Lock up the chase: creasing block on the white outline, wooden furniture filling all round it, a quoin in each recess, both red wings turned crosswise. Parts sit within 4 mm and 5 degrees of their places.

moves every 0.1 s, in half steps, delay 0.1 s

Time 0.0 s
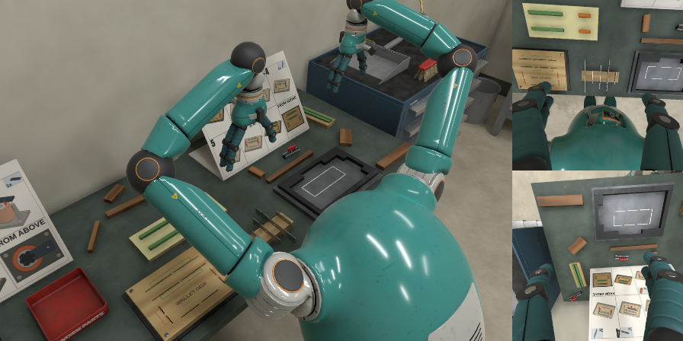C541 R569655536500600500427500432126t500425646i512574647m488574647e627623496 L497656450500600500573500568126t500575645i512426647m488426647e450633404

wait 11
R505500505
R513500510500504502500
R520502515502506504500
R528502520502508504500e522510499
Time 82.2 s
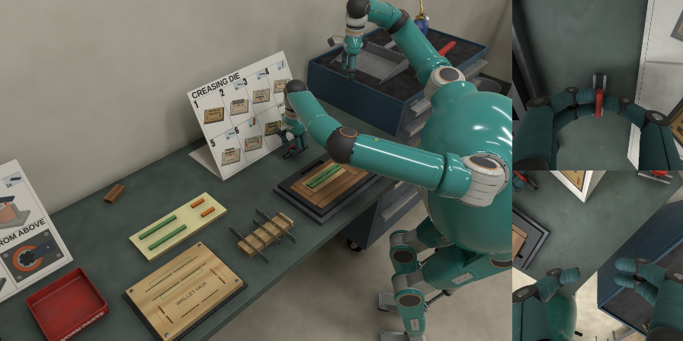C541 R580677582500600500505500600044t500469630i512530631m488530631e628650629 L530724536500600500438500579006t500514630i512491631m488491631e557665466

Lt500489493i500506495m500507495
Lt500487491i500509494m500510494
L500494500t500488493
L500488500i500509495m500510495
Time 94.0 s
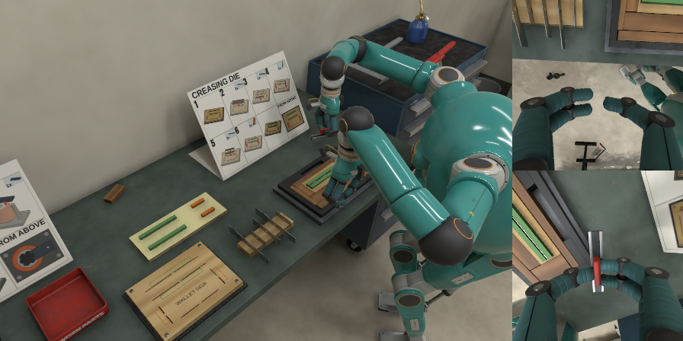C541 R557705532501600500464500593003t500489629i512509630m488509630e586661599 L555688440500600500574500568013t500516629i512486630m488486630e588652377

R456514412498454502500
R468530436500468502500
R481540461500482502500
R492538485
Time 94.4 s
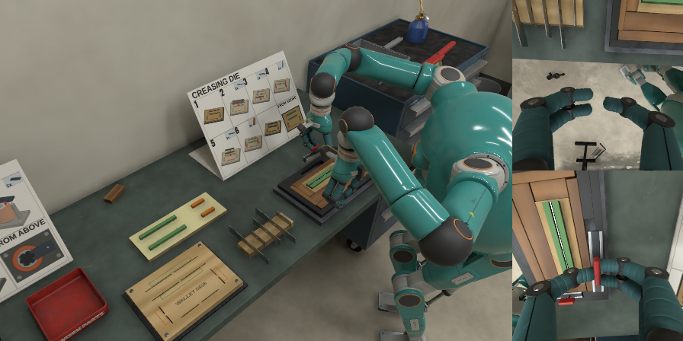C541 R547709512501600501433500574003t500489629i512509630m488509630e576663579 L555688440500600500574500568013t500516629i512486630m488486630e588652377

R498526498
R502514500
R502504500t500510494i500490494
hold
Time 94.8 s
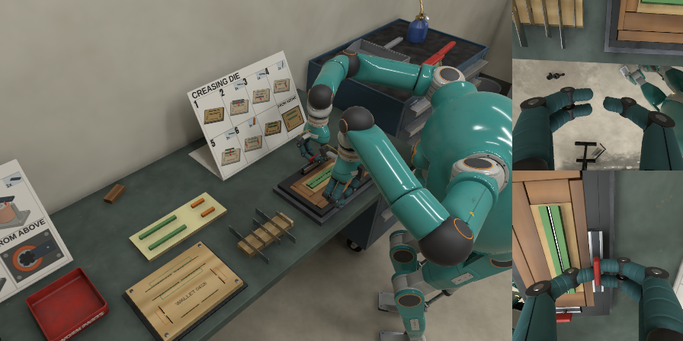C541 R546714511500600500432500573003t500489629i512509630m488509630e576665579 L555688440500600500574500568013t500516629i512486630m488486630e589652377

hold
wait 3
R502498502
hold
hold
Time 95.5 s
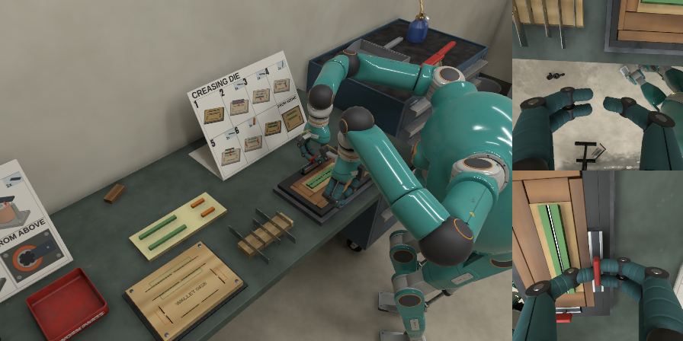C541 R546714511500600500432500573003t500489629i512509630m488509630e576665579 L555688440500600500574500568013t500516629i512486630m488486630e589652377

hold
R498504498503498494500
R498508498507498491500
R500506496507498493500
R503502494
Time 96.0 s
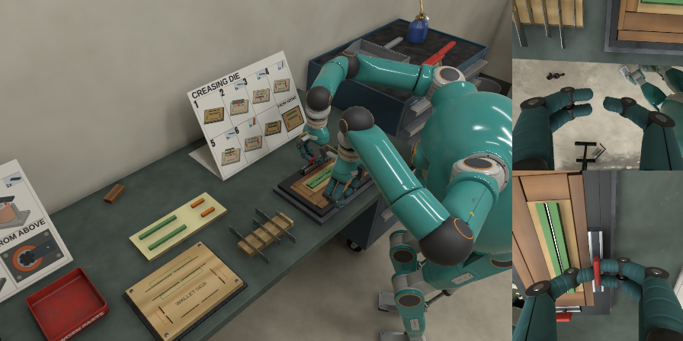C541 R546716511504600503432501573003t500489629i512509630m488509630e575666576 L555688440500600500574500568013t500516629i512486630m488486630e588652377

R502502496502500498500
R500502498
R496502498502500498500
R497502496500500500500
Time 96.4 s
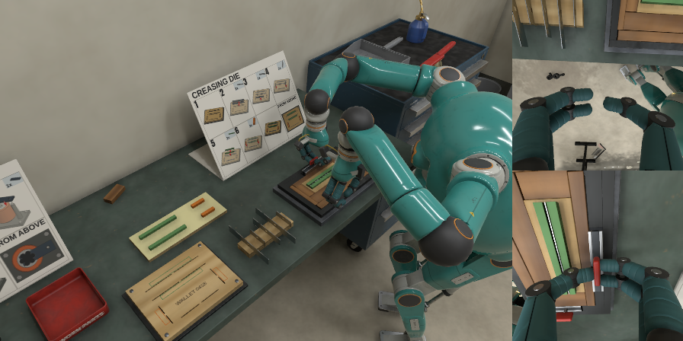C541 R547716510506600505431500573003t500489629i512509630m488509630e575666575 L555688440500600500574500568013t500516629i512486630m488486630e589652377

R498506498496500503500
R502510500493500505500
R502514502495500505500
R502514504495500505500
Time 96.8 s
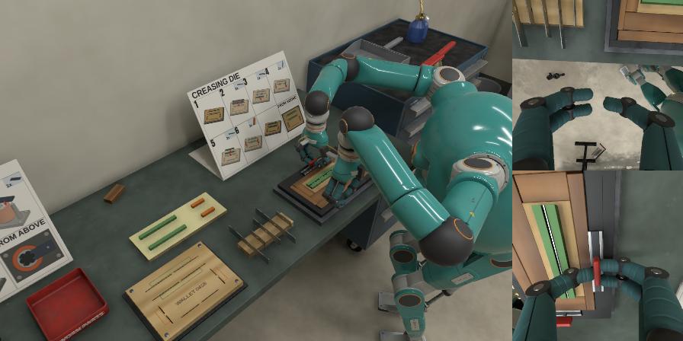C541 R546718510503600502431501573003t500489629i512509630m488509630e575667577 L555688440500600500574500568013t500516629i512486630m488486630e589652377

R504510502
hold
hold
R500502500500546500500t500510495m500489493
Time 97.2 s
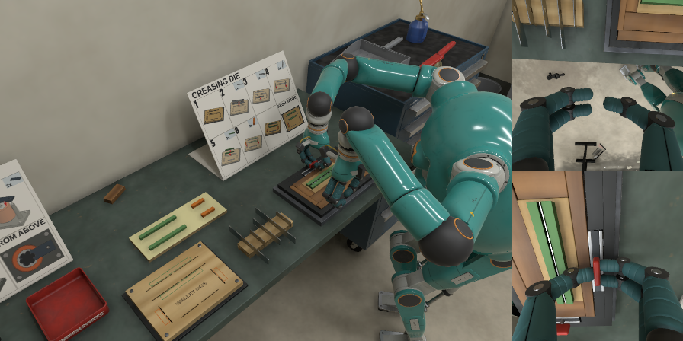C541 R547720510501600500431500573003t500489629i512509630m488509630e576668578 L555688440500600500574500568013t500516629i512486630m488486630e589652377

R502502498500590500500
R502502498500606500500
R502502498500608500500
R502502498500606500500
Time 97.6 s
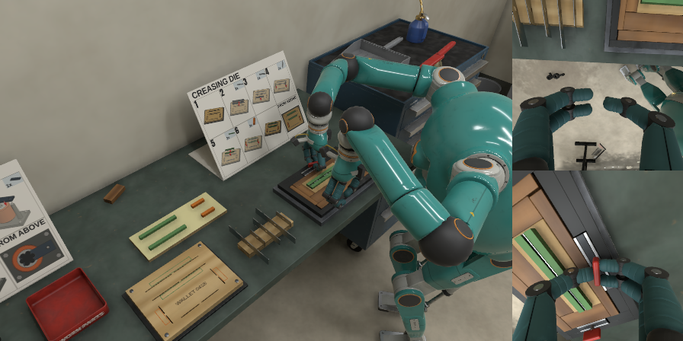C541 R547720510501600500478501598003t500489629i512509630m488509630e576668578 L555688440500600500574500568013t500516629i512486630m488486630e589652377

R502502498500606500500
R500502498500608500500
R500502498500600500500e500490498
R500502498500562500500
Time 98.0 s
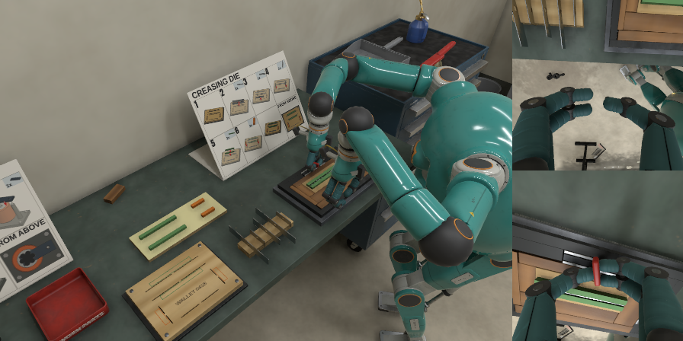C541 R547720509500600499563501578003t500489629i512509630m488509630e576666578 L555688440500600500574500568013t500516629i512486630m488486630e589652377

R500502500498524500500
hold
hold
R502502500t500508496i500493496m500492495
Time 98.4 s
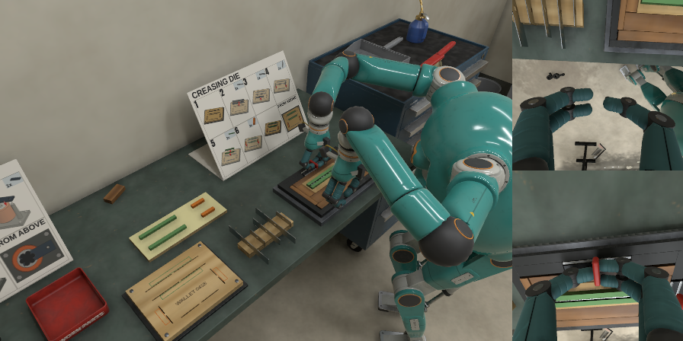C541 R547720509500600498577501564003t500489629i512509630m488509630e576666579 L555688440500600500574500568013t500516629i512486630m488486630e589652377

Rt500503499i500497499m500497499
R502498500t500499500i500501500m500501500
R502492500t500498500i500502500m500502500
R506468501t500497500i500504500m500503500
R518446504502498500500t500496500i500504500m500504500 L500500500
R557456515t500496499i500505500m500505500
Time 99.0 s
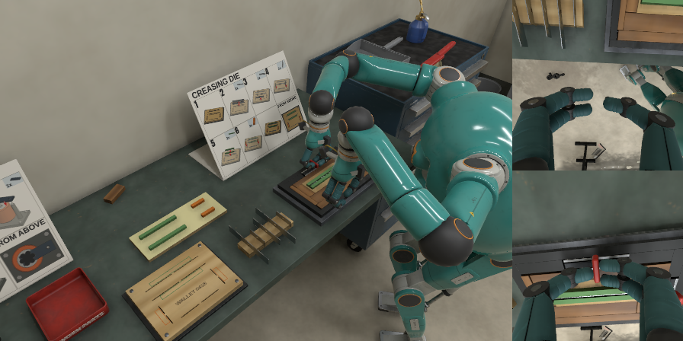C541 R548715509500600498577501564009t500485630i512511630m488511630e577663579 L555688440500600500574500568013t500516629i512486630m488486630e589652377

R598480526502496500500
R613492530502494500500t500499500
R611494528500494500500
R592502521500496498500
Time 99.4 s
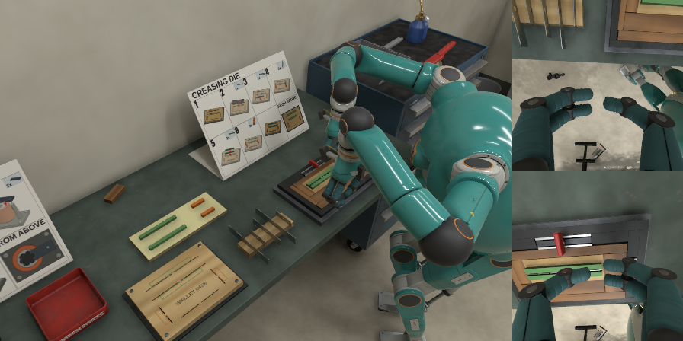C541 R566711514499600500575501567016t500482629i512515630m488515630e580660587 L555688440500600500574500568013t500516629i512486630m488486630e589652377

R569510514i500501501
R539518507500498498500
R512520501e502502504
R500514500
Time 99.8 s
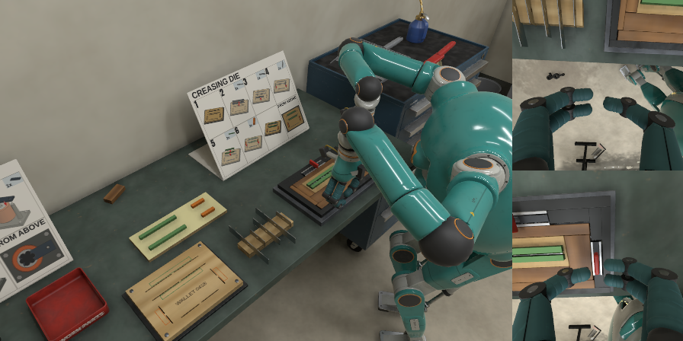C541 R581713517499600500573501568017t500482630i512516631m488516630e582661592 L555688440500600500574500568013t500516629i512486630m488486630e589652377

hold
hold
hold
R497500496
R493502493
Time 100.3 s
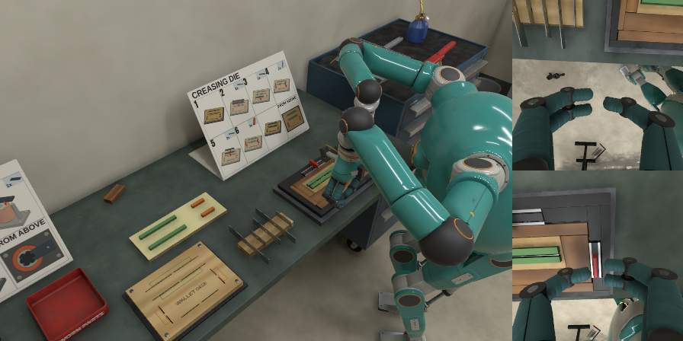C541 R581714517500600500573500568017t500482630i512516631m488516630e582661592 L555688440500600500574500568013t500516629i512486630m488486630e589652377

R495510493
R498518496
R500522500
R502522500
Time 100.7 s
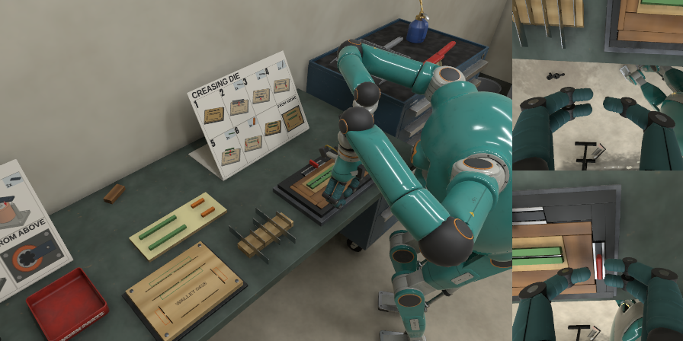C541 R580717516500600500573500568017t500482630i512516631m488516630e581663591 L555688440500600500574500568013t500516629i512486630m488486630e589652377

R500518500
R500512500
R500506500
hold
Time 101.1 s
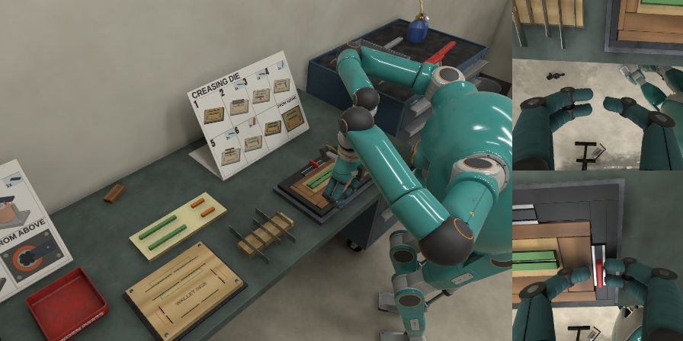C541 R580720516500600500573500568017t500482630i512516631m488516630e581664591 L555688440500600500574500568013t500516629i512486630m488486630e589652377

hold
Rt500505500i500496500m500496500
Ri500495500m500495500
Rt500505500i500495500m500495500
Rt500504500i500495500m500495500
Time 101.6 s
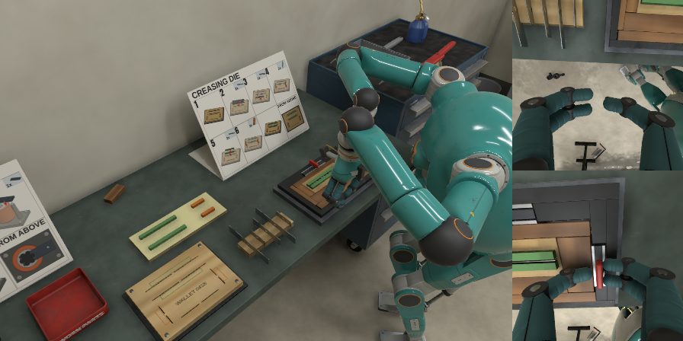C541 R580720516500600500573500568009t500486630i512513631m488512631e581664591 L555688440500600500574500568013t500516629i512486630m488486630e589652377

Rt500503500i500495500m500499500
Rt500499500i500499500
R498500498t500503497i500496497m500496498
Rt500508494i500493495m500492496
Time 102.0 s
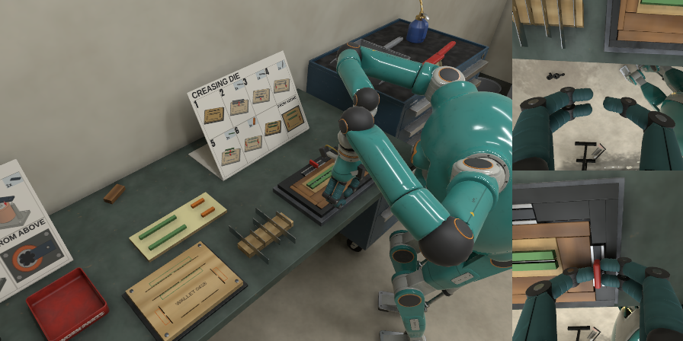C541 R580720516500600500573500568006t500488630i512511632m488511631e581664591 L555688440500600500574500568013t500516629i512486630m488486630e589652377

Rt500511492i500490494m500490494
hold
R500500500500508500500t500511494i500490495m500490495
R498500500500544500500
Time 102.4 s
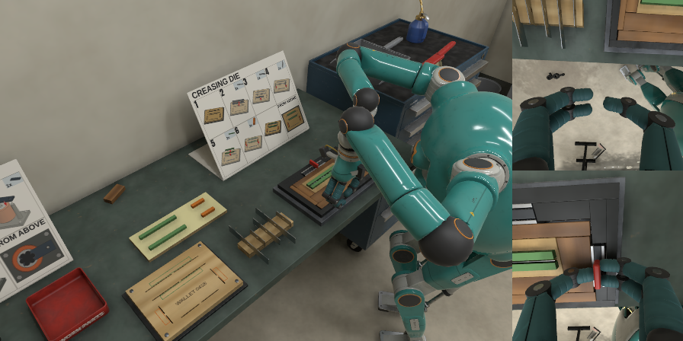C541 R580720516500600500573500568003t500490628i512510630m488509630e581664591 L555688440500600500574500568013t500516629i512486630m488486630e589652377

R498498500500584500500t500510494
R498498502500604500500
R498498502500610500500
R498498502500610500500e504482502
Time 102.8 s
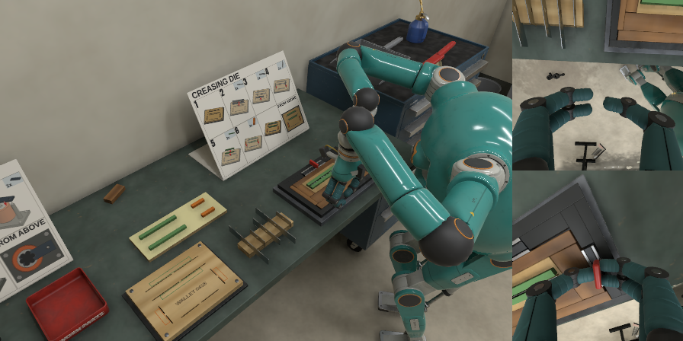C541 R580720516500600500599500512003t500490629i512509630m488510630e581663591 L555688440500600500574500568013t500516629i512486630m488486630e589652377

R500498502500608500500
R500500502500606500500
R500500502498600500500
R500498500500564500500
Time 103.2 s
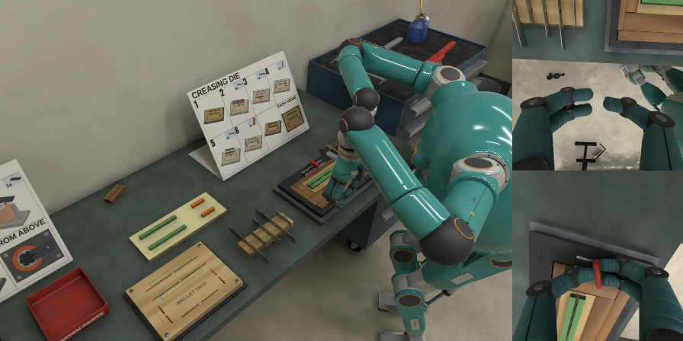C541 R580720517500600500578500437003t500490629i512509630m488510631e582660592 L555688440500600500574500568013t500516629i512486630m488486630e589652377

Rm500489494
R500500500
hold
Rt500508495i500493496m500491495
R500498500t500503499i500497499m500497499
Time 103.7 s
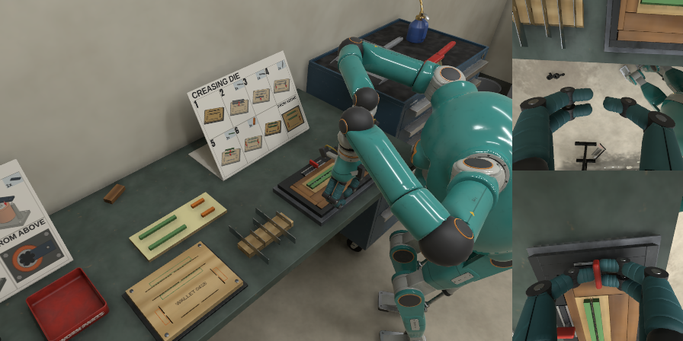C541 R580720517500600500565500424003t500490629i512509630m488510631e582660591 L555688440500600500574500568013t500516629i512486630m488486630e589652377

Rt500499500i500501500m500501500
R500496500t500498500i500502500m500502500
R500488500t500497499i500503499m500503499
R500464504t500496499i500504499m500504499
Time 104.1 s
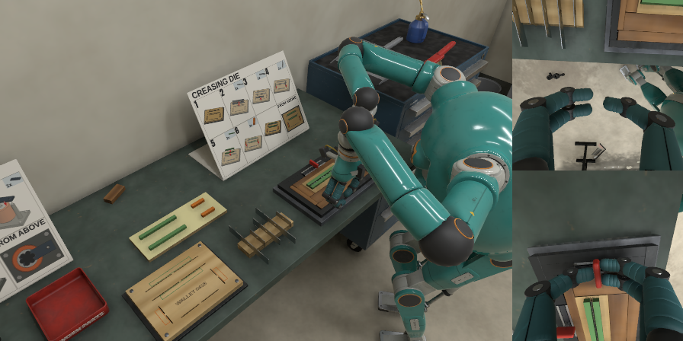C541 R580720517500600500565500424006t500488629i512511631m488512631e582659591 L555688440500600500574500568013t500516629i512486630m488486630e589652377

R498438516t500488501i500511500m500510500
R497418544t500490501i500510500m500509500e537452541
R495412574
R496422598t500498500
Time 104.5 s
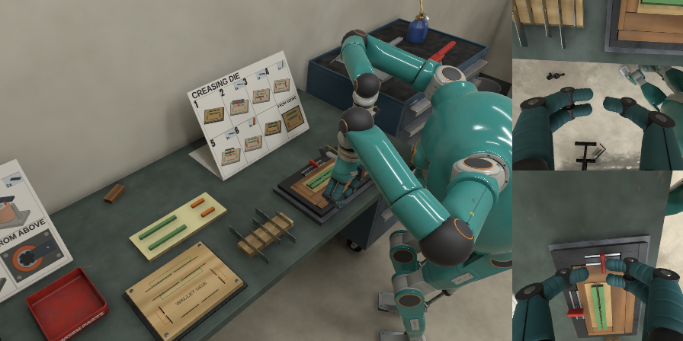C541 R579705524499600500565501424026t500477630i512520630m488521631e590650600 L555688440500600500574500568013t500516629i512486630m488486630e589652377

R497438608
R496454596500502498500i500501500
R496466578
R496476552
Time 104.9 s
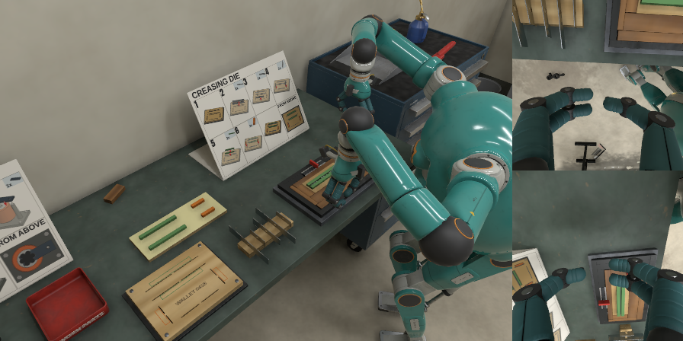C541 R579692545500600499564500423029t500476629i512522630m488522630e605648616 L555688440500600500574500568013t500516629i512486630m488486630e589652377

R496486530
R498494514
hold
hold
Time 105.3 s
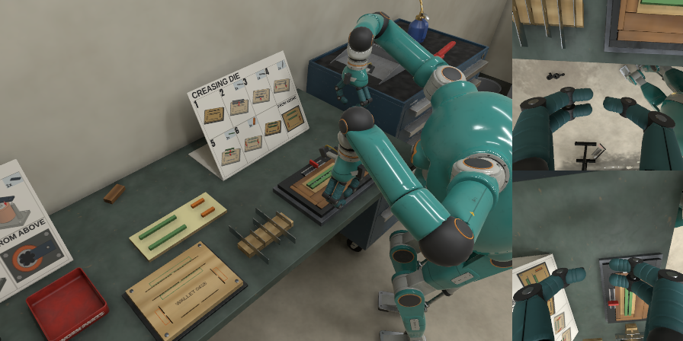C541 R578689551500600500564500423029t500476630i512523630m488522630e608648618 L555688440500600500574500568013t500516629i512486630m488486630e589652377

hold
hold
hold
hold
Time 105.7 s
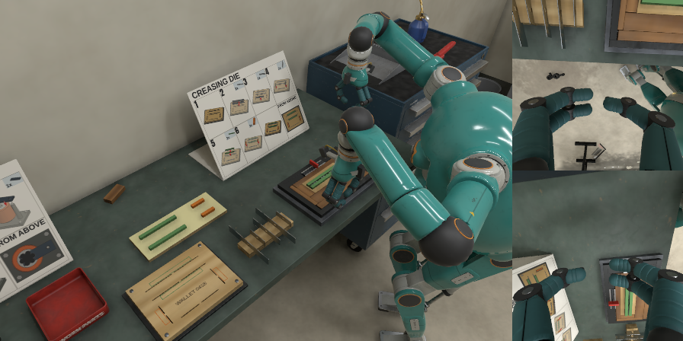C541 R578689551500600500564500423029t500476630i512523630m488522630e608648618 L555688440500600500574500568013t500516629i512486630m488486630e589652377

hold
hold
hold
hold
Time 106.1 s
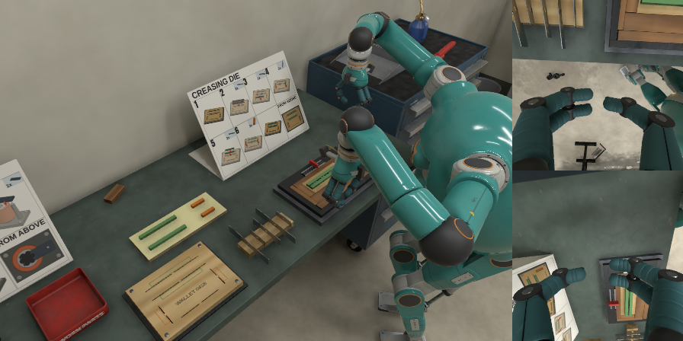C541 R578689551500600500564500423029t500476630i512523630m488522630e607648618 L555688440500600500574500568013t500516629i512486630m488486630e589652377

done
